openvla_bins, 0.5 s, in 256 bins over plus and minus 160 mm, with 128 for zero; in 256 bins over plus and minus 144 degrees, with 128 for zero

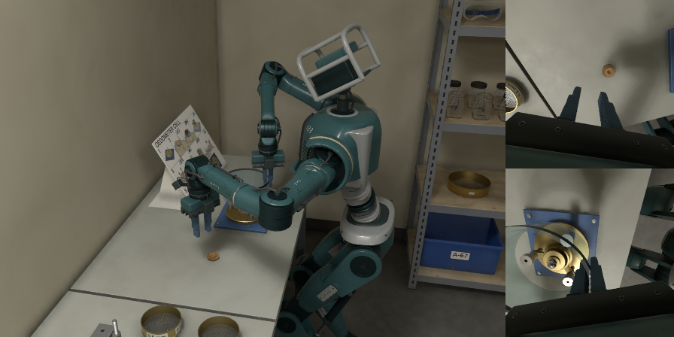R 54 53 1816, 1 90 44, 100 -5 7, 5. L -151 184 1535, 1 90 44, 72 -31 62, 31. Base. Camera 989, -1 -89 -45

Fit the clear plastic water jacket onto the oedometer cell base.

129 166 147 128 128 128 0 128 128 128 128 128 128 73 128 128 128
